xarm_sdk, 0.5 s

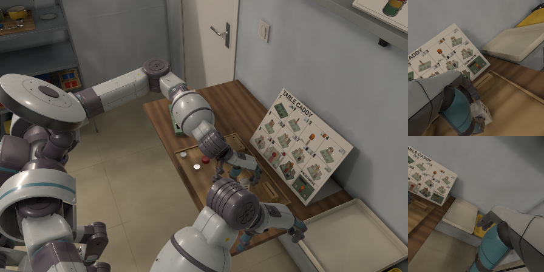R 675 -497 337, 0 0 -100, 100 0 0, 119, tips 21 -14 152, 30 130 154, 6 130 155. L 795 -89 62, 7 0 -100, -99 8 -7, 45, tips 21 -26 153, 34 -90 155, 9 -91 154. Camera 386 -908 1122, 21 71 -67, 96 -28 0
right.set_servo_cartesian([675.3, -496.6, 336.7, -180.0, 0.0, 90.0])
right.set_gripper_position(850)
right.move_thumb(21.4, -13.6, 151.9)
right.move_index(29.9, 129.6, 153.6)
right.move_middle(5.8, 130.3, 154.5)
left.set_servo_cartesian([794.8, -89.3, 62.3, -176.2, 0.2, -94.4])
left.set_gripper_position(319)
left.move_thumb(21.2, -25.7, 153.2)
left.move_index(33.9, -90.4, 154.7)
left.move_middle(8.8, -91.1, 154.4)

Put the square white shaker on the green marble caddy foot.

right.set_servo_cartesian([675.4, -496.7, 336.7, -180.0, 0.0, 90.0])
right.move_thumb(21.3, -13.4, 152.0)
right.move_middle(5.7, 130.2, 154.5)
left.set_servo_cartesian([795.1, -89.3, 62.7, -176.2, 0.2, -94.4])
left.set_gripper_position(253)
left.move_thumb(21.2, -25.5, 153.3)
left.move_index(33.9, -80.6, 154.7)
left.move_middle(9.1, -81.2, 154.4)
